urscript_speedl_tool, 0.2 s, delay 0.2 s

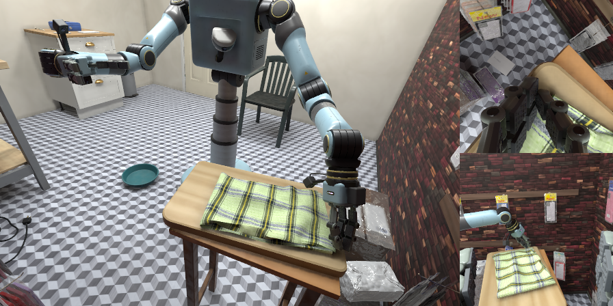R -291 133 554, 87 -9 -49, -49 1 -87, 104. L 279 425 304, 4 85 -53, -92 -18 -35, 0. Camera 1174, 4 54 84, 100 -7 0

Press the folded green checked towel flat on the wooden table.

speedl(in_tool([0.000, 0.000, 0.000, 0.00, 0.00, 0.00]), a=5) # right
rq_move(0) # right
speedl(in_tool([0.014, 0.010, 0.005, 0.00, 0.00, 0.00]), a=5) # left
rq_move(255) # left
